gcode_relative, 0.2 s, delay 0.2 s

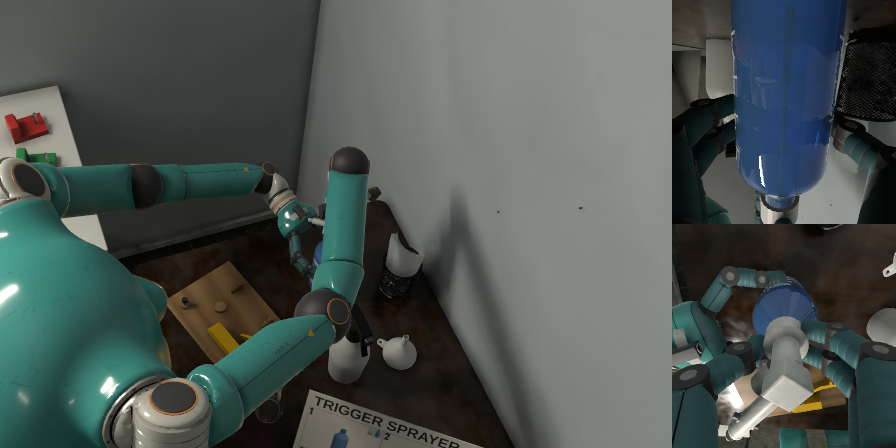R 585 10 861, 0 0 -100, -15 -99 0, 25, tips 0 -21 145, 12 21 146, -12 20 146. L 585 11 771, 5 -98 -21, 100 5 0, 66, tips 0 41 145, 12 -42 146, -12 -41 147. Base. Camera -138 -643 2300, 42 39 -82, 78 -62 11

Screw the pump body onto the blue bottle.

T1 G91 G1 X0.0 Y0.0 Z0.0 A0.0 B0.0 C0.0 S26.0
T1 M100 (thumb) 0.0 -17.8 6.5
T1 M100 (index) 0.0 15.7 5.1
T1 M100 (middle) 0.0 15.2 5.1
T2 G91 G1 X0.0 Y0.0 Z0.0 A0.0 B0.0 C0.0 S50.9
